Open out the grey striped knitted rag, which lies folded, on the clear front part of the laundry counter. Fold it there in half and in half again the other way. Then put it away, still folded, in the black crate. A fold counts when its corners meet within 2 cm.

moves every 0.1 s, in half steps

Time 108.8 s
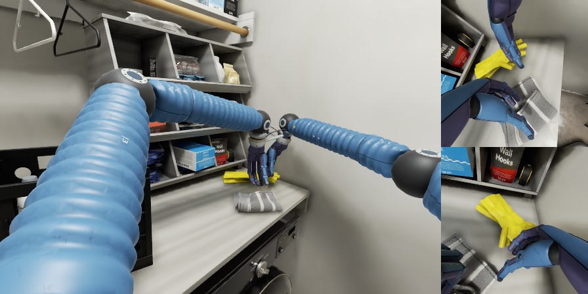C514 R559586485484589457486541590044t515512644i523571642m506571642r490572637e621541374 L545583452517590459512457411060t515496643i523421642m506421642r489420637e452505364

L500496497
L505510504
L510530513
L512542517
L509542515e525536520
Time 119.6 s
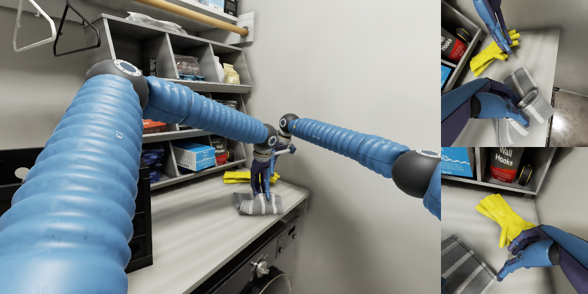C514 R559586485484589457486541590044t515512645i523571642m506571642r490572637e621541374 L547593442516592465515463408026t515476645i523435642m506435642r490438637e450501361

Lr500502500
Lt500502499
Rt500496499i500504500m500504500r500504500 L500486500503500503500t500503499i500499500m500499500r500499500
Rt500492499i500507500m500507500r500507500 L501466506506500505500t500509499i500494500m500494500r500492501
R499496494 L498448509511500506500t500515499i500489500m500488500r500487500
R498496493 L492440504513504506500t500515499i500489501m500488500r500487500e507472488
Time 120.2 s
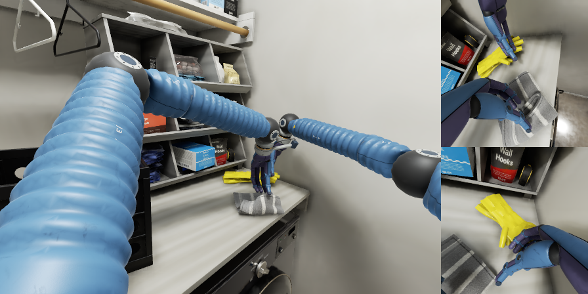C514 R559586485484589457486541590058t515505644i523577642m506578642r490578637e621541374 L547586444513595470516468407046t515488644i523427642m506427642r490429638e451498360

R495498491503502500500 L479440485513510506500r500489500e487468479
R489498488505502497500 L462444461513520506500r500494500e457466467
R486500486507502495500 L446454440515528504500t500502500i500499500e431472459
R479500485507502495500 L434456425515534504500
R477502484509504495500 L429458416515536504500
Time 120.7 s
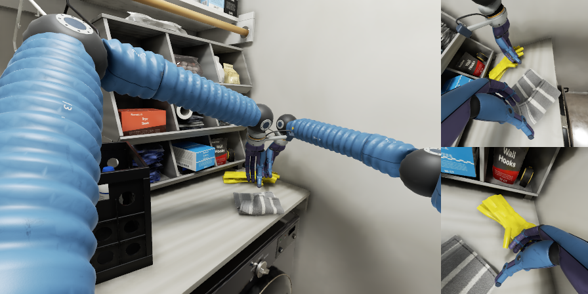C514 R556587483486591461489537592059t515504643i523578642m506578642r490579637e625539373 L534574432503598481495482402058t515495644i523422643m506422642r490421638e436487348

R474502481509504495500 L428460415513538503500e393498441
R472504480512502495500 L429466416512540502500e390508438
R469506477512502495500 L429470419510542500500e390522438
R468506476514504493500 L430476422508544499500e389536440
R463506472515504491500 L431482423507544498500e389550440
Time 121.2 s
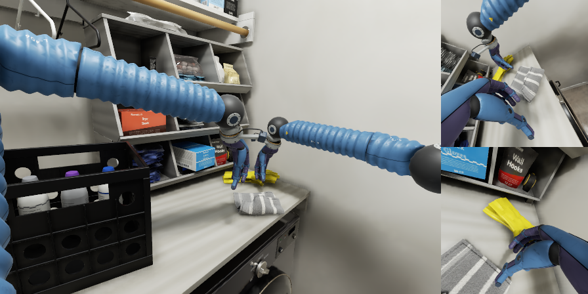C514 R548590479491596472494527596059t515504643i523578642m506578642r490579637e630537371 L514567412497600493459492409059t515495644i523422642m506422642r490421638e406489330

R457506470516502490500 L430486424505544497500e392562440
R454510468518502491500 L429488426505546497500e396572438
R456508469518504491500 L432488431504546495500e406576441
R462506471516504493500 L440490438504540495500e421570445
R471506479512502495500 L454492452503532497500e442558457
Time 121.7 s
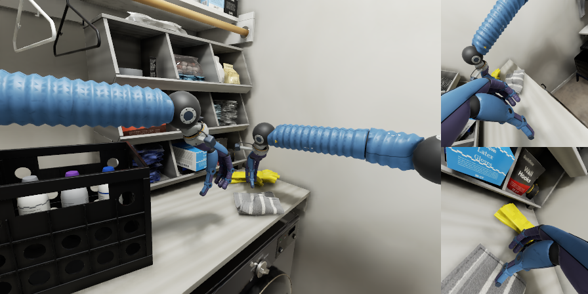C514 R536593472498599487498512599059t515504643i523578642m506578642r490579637e630531370 L496565394500600500427500431059t515495644i523422642m506422642r490421638e380506312

R481502485508500496500 L471494466501522498500e463542472
R492502491505500497500 L485498480500514500500e480528486
L496496492
hold
L503496497
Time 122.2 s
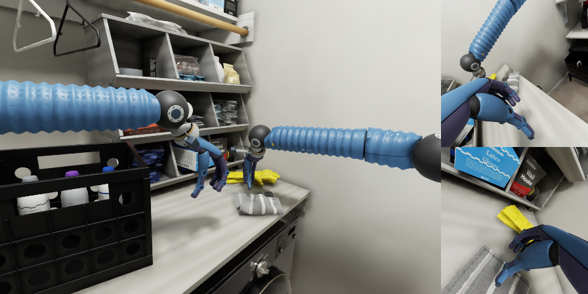C514 R534594471500600491498509600059t515504643i523578642m506578642r490579637e629530370 L493565391500600500421500438059t515495644i523422642m506422642r490421638e374512307

hold
hold
hold
hold
R505494497
hold
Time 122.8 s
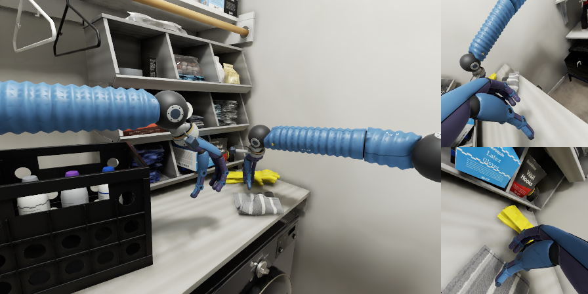C514 R534593471500600491498509600059t515504643i523578642m506578642r490579637e629530370 L493565391500600500422500438059t515495644i523422642m506422642r490421638e374512307

hold
hold
R503514497
R503530497500498500500
R503536497 L504498498
